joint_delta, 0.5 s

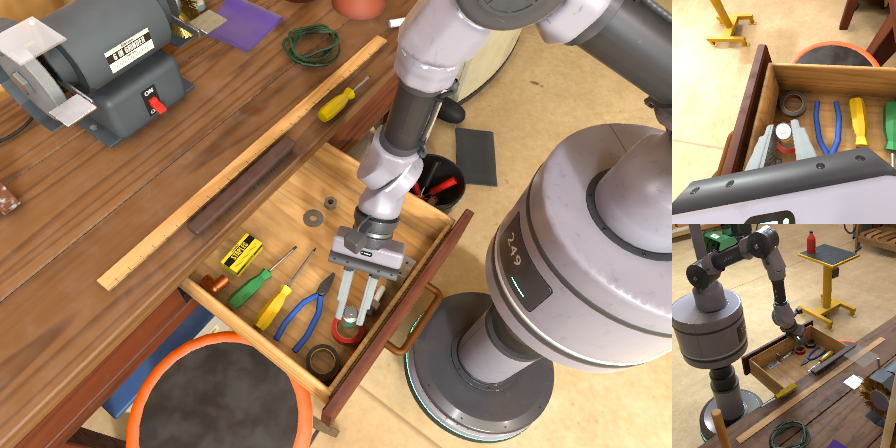R joints 18 57 119 -79 -39 -163, 441 22 91, 24 51 -83, 91 -42 0, 25. Torso joints 205. Camera 540 282 823, -12 -51 -85, -99 15 5

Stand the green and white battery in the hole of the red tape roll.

R501553470533498459476
